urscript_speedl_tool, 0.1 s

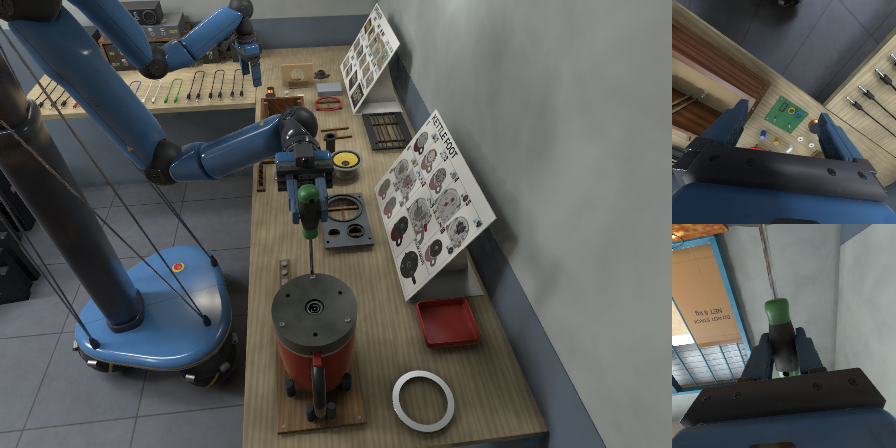R -42 453 483, 14 8 -99, 99 4 14, 33. L -295 670 1402, 0 100 0, -51 0 86, 94. Base. Camera 841, 0 70 71, 100 0 0

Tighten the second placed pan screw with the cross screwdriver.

speedl(in_tool([-0.018, -0.024, 0.017, -0.40, 0.02, 0.06]), a=5) # right
rq_move(183) # right
speedl(in_tool([0.000, 0.000, 0.000, 0.00, 0.00, 0.00]), a=5) # left
rq_move(0) # left
set_base([0.000, 0.000, 0.00])
